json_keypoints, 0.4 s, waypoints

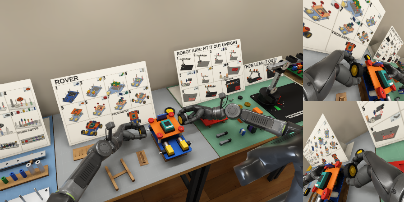R 623 -116 59, -5 96 -29, 99 0 -17, 48, tips 16 14 125, 24 77 125, 6 77 125, -10 43 56, -22 41 51. L 622 101 59, -5 -94 -32, -98 -1 18, 48, tips 16 -12 125, 24 -75 126, 7 -75 125, -10 -43 56, -22 -42 51. Base. Camera 25 292 758, 71 -29 -64, -37 -93 0
{"right": {"points": [628.4, -230.5, 93.6, 589.3, -115.6, 64.8, 656.4, -115.8, 53.3], "thumb": [15.9, 13.7, 124.5], "index": [24.3, 76.8, 125.4], "middle": [6.4, 76.7, 125.0], "ring": [-9.8, 43.3, 56.1], "little": [-22.1, 41.4, 50.7]}, "left": {"points": [628.5, 214.0, 97.8, 588.7, 100.4, 65.0, 655.7, 100.8, 53.0], "thumb": [16.1, -12.3, 124.5], "index": [24.1, -75.3, 125.7], "middle": [6.6, -75.4, 125.3], "ring": [-10.0, -42.9, 56.1], "little": [-21.9, -42.1, 50.7]}, "base": [0.0, 0.0, 0.000]}

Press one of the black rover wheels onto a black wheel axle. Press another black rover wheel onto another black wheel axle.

{"right": {"points": [628.2, -224.1, 93.9, 596.2, -109.2, 63.8, 648.9, -109.4, 54.8], "thumb": [18.2, 38.6, 120.3], "index": [22.6, 63.8, 123.4], "middle": [6.2, 65.0, 122.1], "ring": [-9.9, 42.6, 55.9], "little": [-21.8, 41.5, 50.6]}, "left": {"points": [628.6, 208.7, 96.6, 596.2, 94.9, 63.5, 648.5, 95.2, 54.1], "thumb": [17.0, -37.3, 120.6], "index": [22.7, -63.3, 123.6], "middle": [6.3, -63.4, 122.2], "ring": [-10.1, -43.1, 56.0], "little": [-21.6, -42.1, 50.6]}, "base": [-0.2, -0.1, 0.000]}
